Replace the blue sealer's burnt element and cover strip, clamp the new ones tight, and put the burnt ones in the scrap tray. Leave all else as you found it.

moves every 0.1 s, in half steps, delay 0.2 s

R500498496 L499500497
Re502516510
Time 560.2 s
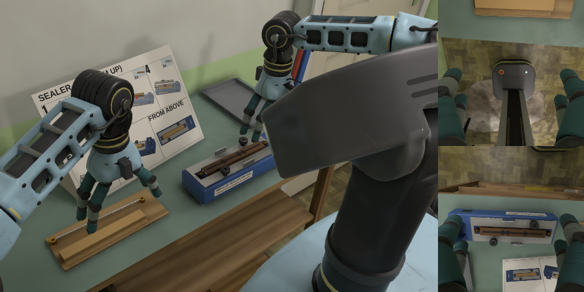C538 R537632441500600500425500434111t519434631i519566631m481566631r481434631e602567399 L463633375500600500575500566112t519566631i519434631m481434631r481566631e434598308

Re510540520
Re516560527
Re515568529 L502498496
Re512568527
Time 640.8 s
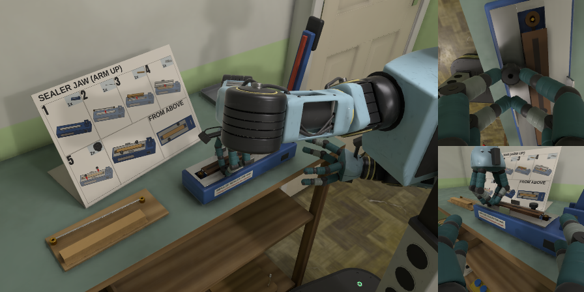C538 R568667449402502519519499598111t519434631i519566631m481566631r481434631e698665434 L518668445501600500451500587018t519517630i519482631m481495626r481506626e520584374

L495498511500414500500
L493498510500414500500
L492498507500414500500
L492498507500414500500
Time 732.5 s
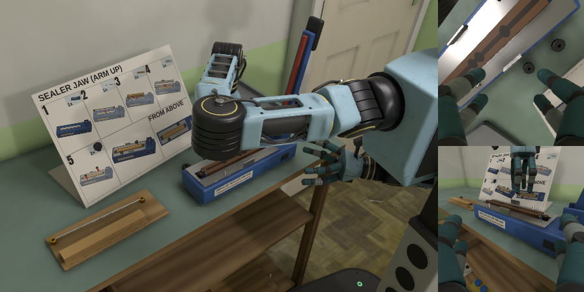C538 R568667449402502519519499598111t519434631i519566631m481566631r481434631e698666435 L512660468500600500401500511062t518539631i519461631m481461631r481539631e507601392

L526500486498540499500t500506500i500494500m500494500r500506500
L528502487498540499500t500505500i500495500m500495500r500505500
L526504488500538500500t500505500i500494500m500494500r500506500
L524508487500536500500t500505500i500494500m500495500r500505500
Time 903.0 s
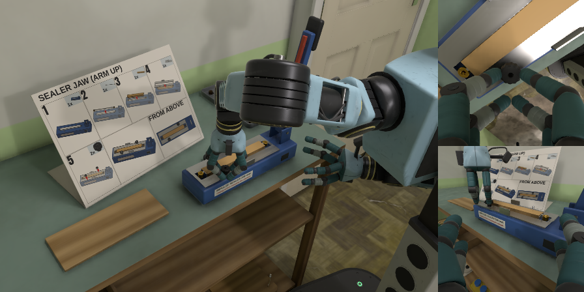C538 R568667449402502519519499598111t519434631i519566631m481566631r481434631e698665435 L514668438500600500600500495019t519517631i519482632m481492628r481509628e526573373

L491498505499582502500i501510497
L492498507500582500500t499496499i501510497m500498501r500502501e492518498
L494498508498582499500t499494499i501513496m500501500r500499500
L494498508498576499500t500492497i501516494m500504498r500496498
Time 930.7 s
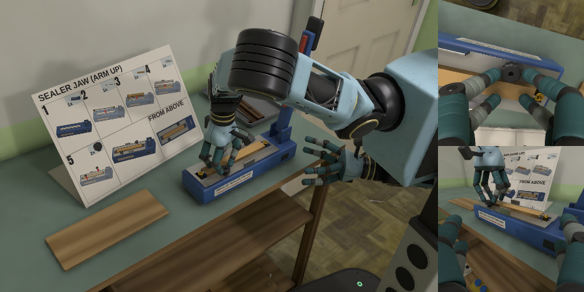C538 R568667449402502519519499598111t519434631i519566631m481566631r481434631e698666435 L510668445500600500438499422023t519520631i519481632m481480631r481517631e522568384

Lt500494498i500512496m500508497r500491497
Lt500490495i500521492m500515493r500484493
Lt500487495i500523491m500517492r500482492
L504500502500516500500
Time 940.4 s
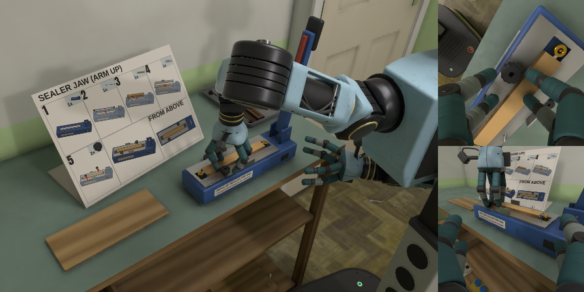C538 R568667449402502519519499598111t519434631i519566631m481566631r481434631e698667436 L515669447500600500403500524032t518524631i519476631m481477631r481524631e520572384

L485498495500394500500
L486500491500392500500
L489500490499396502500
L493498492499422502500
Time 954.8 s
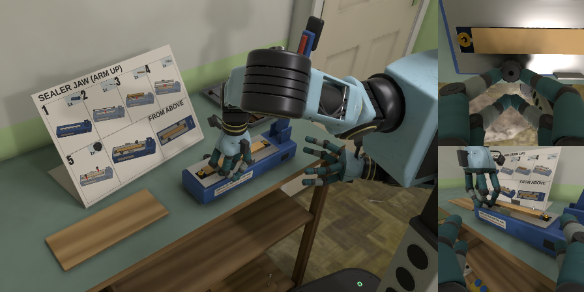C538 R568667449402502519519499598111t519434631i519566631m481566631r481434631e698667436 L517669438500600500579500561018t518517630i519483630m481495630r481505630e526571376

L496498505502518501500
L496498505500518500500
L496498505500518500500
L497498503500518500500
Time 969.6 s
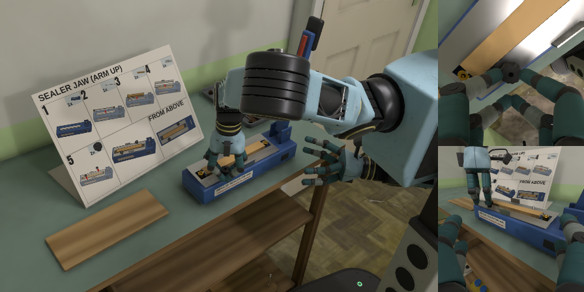C538 R568667449402502519519499598111t519434631i519566631m481566631r481434631e699667436 L513669437500600499600500495017t519517629i519483630m481496629r481505629e526572376

Li502536477
L504498502500494500500i502536477
L506498501500480500500t499478490i502536477
L508498502502468501500i502536477
L510498502502460501500i502536477
L510496502500458500500i502536477e502502496
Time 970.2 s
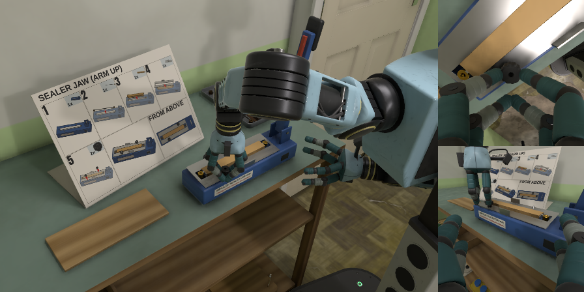C538 R568667449402502519519499598111t519434631i519566631m481566631r481434631e699667436 L514669437500600499600500498017t519517629i519483630m481496629r481505629e526571376

L510496502500458500500i502536477
L510496502500458500500i502536477
L510496502500458500500i502536477
L509496504500456500500t501478490i502536477
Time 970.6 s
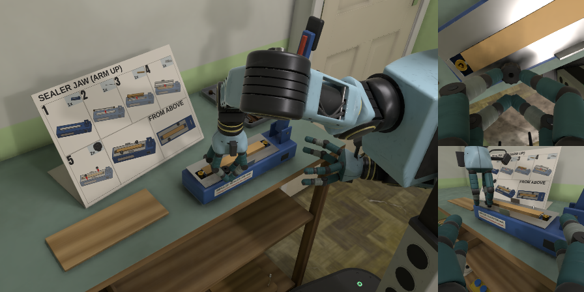C538 R568667449402502519519499598111t519434631i519566631m481566631r481434631e698667436 L515669438500600499598500522017t517517629i519483630m481496629r481505629e526571376

L509496504500456500500i502536477
L509498504502456501500i502536477
L508498506502458501500i501536477
L508496506502458501500i501536477
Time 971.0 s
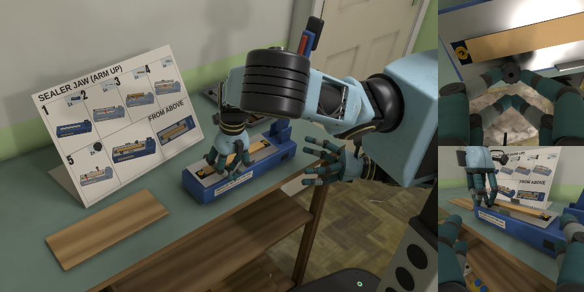C538 R568667449402502519519499598111t519434631i519566631m481566631r481434631e699667436 L516669438500600499589500546017t518517629i519483630m481496629r481505629e526571376

L508496506500458500500i501536477
L508496506500458500500i501536477
L508496506500458500500i501536477
L508496506502458501500i501536477
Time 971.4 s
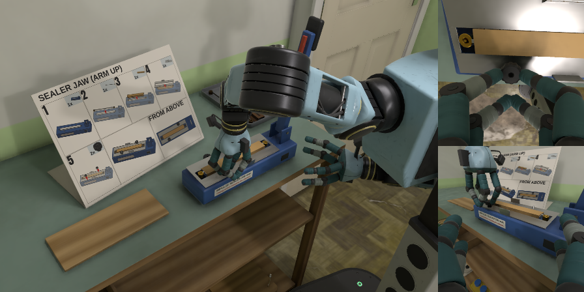C538 R568667449402502519519499598111t519434631i519566631m481566631r481434631e699667436 L517669439500600499575500566017t518517629i519483630m481496629r481505629e526571377

L508498506502456501500i501536477
L506498507502456501500i501536477
L506496507500458500500i501536477
L506496507500458500500i501536477
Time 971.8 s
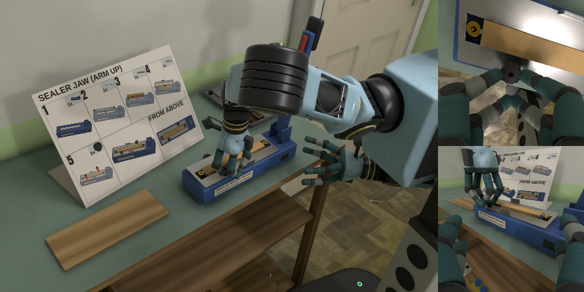C538 R568667449402502519519499598111t519434631i519566631m481566631r481434631e699667436 L518669439500600500556500583017t518517629i519483630m481496629r481505629e525570378

L506496507500458500500i501536477
L506496507500458500500
L504496506500458500500
L504496506499464502500
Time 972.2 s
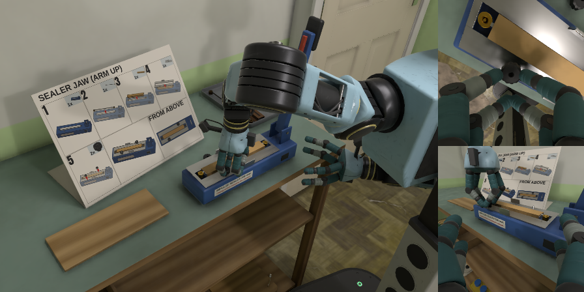C538 R568667449402502519519499598111t519434631i519566631m481566631r481434631e699667436 L518669441500600500533500594017t518517630i519483630m481496629r481505629e525570379

hold
hold
L502496501502498501500
hold
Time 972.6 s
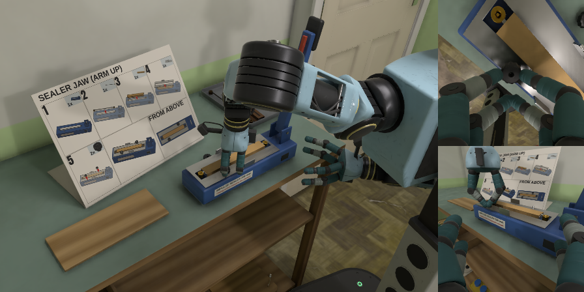C538 R568667449402502519519499598111t519434631i519566631m481566631r481434631e699667436 L518669442500600499512501599017t518517630i519483630m481496629r481505629e524570380

hold
L503496499500514500500t500479491i501535479m500529479r500470479
L502496496500528500500t500482493i501532482m500526482r500473482
L501496494500540500500t500483494i501530484m500524484r500475484
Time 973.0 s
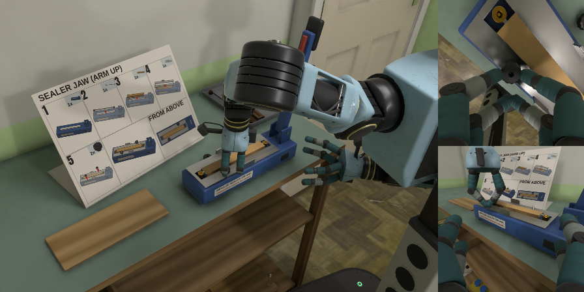C538 R568667449402502519519499598111t519434631i519566631m481566631r481434631e698667436 L518669442500600500512500599017t518517630i519483630m481496629r481505629e524570379

L501496494499540502500t500488495i501522489m500518489r500481489
L502496496499530502500t500495498i500508497m500506497r500493497
Lt500501500i500499500m500499500r500501500
Lt500503500i500497500m500497500r500503500
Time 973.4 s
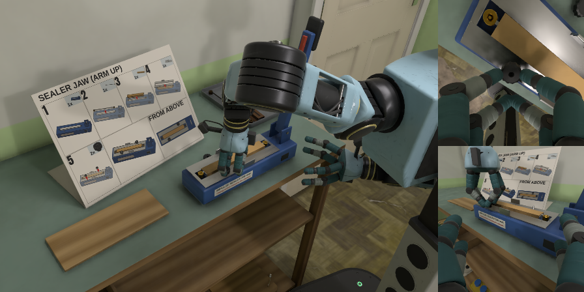C538 R568667449402502519519499598111t519434631i519566631m481566631r481434631e698667436 L518669441500600500530500595018t518517630i519483630m481496629r481506629e525570379

Lt500505500i500496500m500496500r500505500
Lt500509500i500493500m500485501r500514501
Lt500505501i500493500m500485501r500514501
Lt500501501i500498500m500487501r500512501
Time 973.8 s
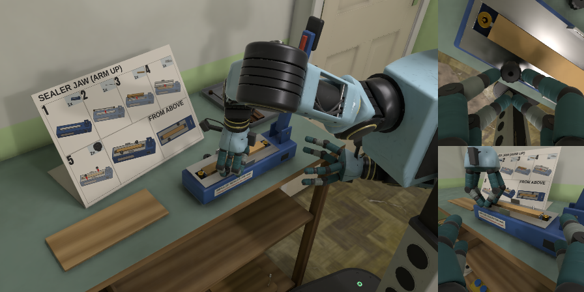C538 R568667449402502519519499598111t519434631i519566631m481566631r481434631e698667436 L518668441500600499537501593025t518520630i519480631m481492630r481509630e525570379

hold
L502494501
L502488501m500498500r500502500
L502478501
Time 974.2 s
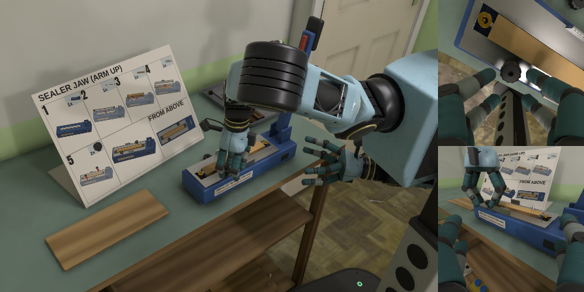C538 R568667449402502519519499598111t519434631i519566631m481566631r481434631e698667436 L518669440500600499537501593033t518525631i519475631m481478631r481522631e525570379

L503474499
L503478499
hold
hold
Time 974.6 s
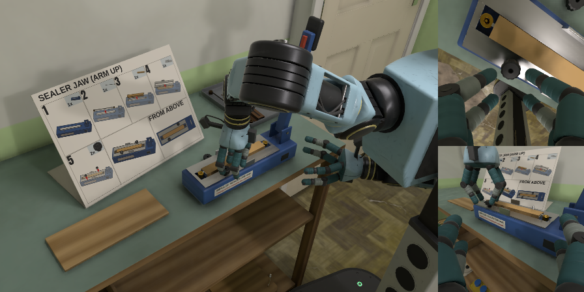C538 R568667449402502519519499598111t519434631i519566631m481566631r481434631e698667436 L518666440500600499537501593032t518524631i519476631m481476631r481524631e526569377

L500498500
hold
hold
L501496503500492500500
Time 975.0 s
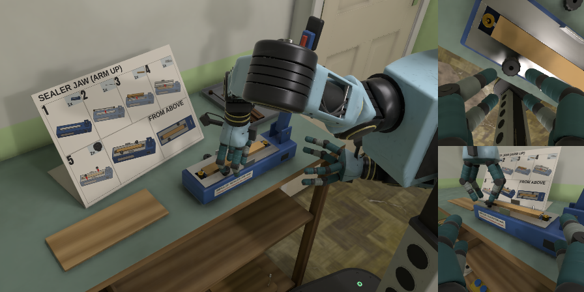C538 R568667449402502519519499598111t519434631i519566631m481566631r481434631e698667436 L518664440500600499537501593032t518524631i519476631m481476631r481524631e527568377

L501496507500482500500
L499494511500476500500
L501494512500472500500
L500492513500470500500
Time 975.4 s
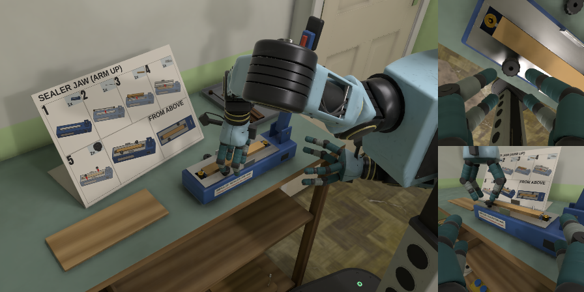C538 R568667449402502519519499598111t519434631i519566631m481566631r481434631e698667436 L518664441500600499531501595032t518524631i519476631m481476631r481524631e527568377

L500492513500470500500
L500492513502468501500
L500492515502468501500
L498490514502466501500
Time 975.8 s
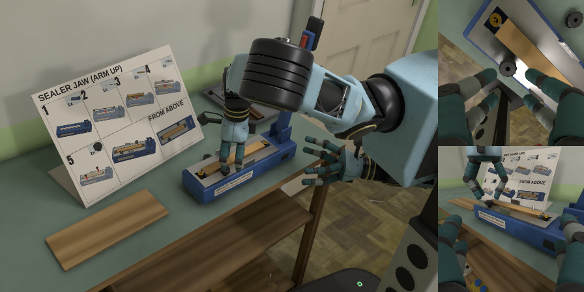C538 R568667449402502519519499598111t519434631i519566631m481566631r481434631e698667436 L518663443500600499514501599032t518524631i519476631m481476631r481524631e526569378

L498490514500466500500
L498492514500466500500
L498494514500464500500
L497494516500464500500e488508508
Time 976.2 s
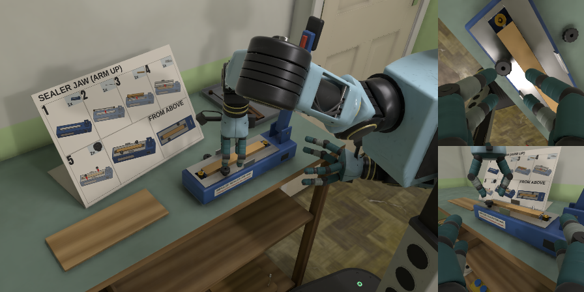C538 R568667449402502519519499598111t519434631i519566631m481566631r481434631e698667436 L517661445500600500494500600032t518524631i519476631m481476631r481524631e525569379

L497494516500462500500
L496496518500462500500
L496498518500462500500
L495498520502462501500
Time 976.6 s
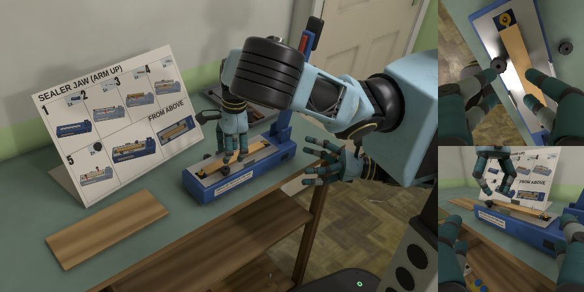C538 R568667449402502519519499598111t519434631i519566631m481566631r481434631e698667436 L516660448500600500473500596032t518524631i519476631m481476631r481524631e523570381

L495498520502460501500
L495498520502460501500
L493500521500460500500
L492500523500460500500
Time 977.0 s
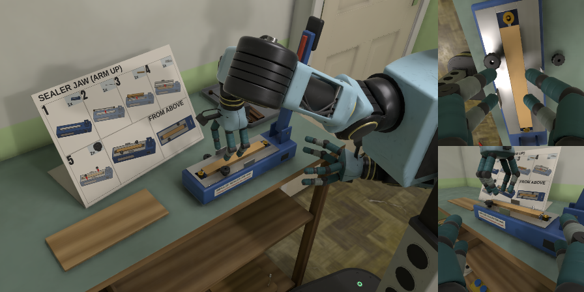C538 R568667449402502519519499598111t519434631i519566631m481566631r481434631e698667436 L515660451500600500451500587032t518524631i519476631m481476631r481524631e521570383

L489500524500460500500
L489500524500458500500
L490500526500458500500
L490500526502458501500
